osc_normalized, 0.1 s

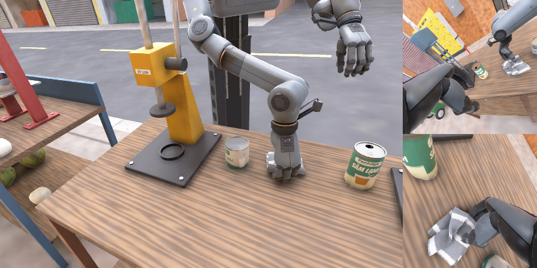R 622 -146 30, -47 16 -87, 83 -27 -50, 34, tips 17 22 124, 26 73 125, 6 72 124, -15 71 121. L 509 129 233, 12 -5 -99, -93 33 -13, 40, tips 17 -18 124, 26 -75 125, 6 -75 125, -15 -75 121. Camera 1048 -492 502, -81 20 -55, 30 95 -10

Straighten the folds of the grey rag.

[0.002, 0.001, 0.008, 0.000, 0.000, 0.000, 0.23, 0.000, 0.000, 0.000, 0.000, 0.000, 0.000, 0.000, 0.000, 0.000, 0.000, 0.000, 0.000, 0.000, 0.000, 0.000, 0.000, 0.000, 0.000, 0.16, 0.000, 0.000, 0.000, 0.000, 0.000, 0.000, 0.000, 0.000, 0.000, 0.000, 0.000, 0.000]
